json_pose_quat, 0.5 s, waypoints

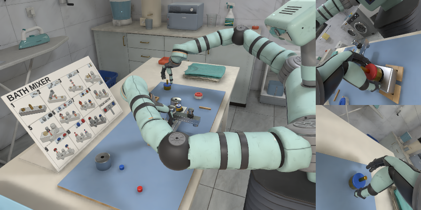R 698 -342 69, 0 0 -100, 80 -60 0, 61, tips 12 2 105, 20 76 106, 6 76 105. L 549 90 78, 0 0 -100, 59 81 0, 50, tips 13 -8 105, 20 -71 106, 5 -71 105. Base. Camera 264 759 587, 36 -79 -50, -92 -40 -3
{"right": {"position": [0.698, -0.342, 0.069], "rotation": [0.001, 0.894, 0.448, 0.000], "gripper": 0.061, "thumb": [0.012, 0.002, 0.105], "index": [0.020, 0.076, 0.106], "middle": [0.006, 0.076, 0.105]}, "left": {"position": [0.549, 0.090, 0.078], "rotation": [0.001, -0.310, -0.951, 0.001], "gripper": 0.050, "thumb": [0.013, -0.008, 0.105], "index": [0.020, -0.071, 0.106], "middle": [0.005, -0.071, 0.105]}, "base": [0.000, 0.000, 0.000]}

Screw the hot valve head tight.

{"right": {"position": [0.698, -0.341, 0.068], "rotation": [-0.001, 0.891, 0.455, 0.000], "thumb": [0.012, 0.003, 0.105]}, "left": {"position": [0.549, 0.091, 0.077], "rotation": [0.003, -0.043, -0.999, -0.001], "index": [0.020, -0.070, 0.106], "middle": [0.005, -0.070, 0.105]}}
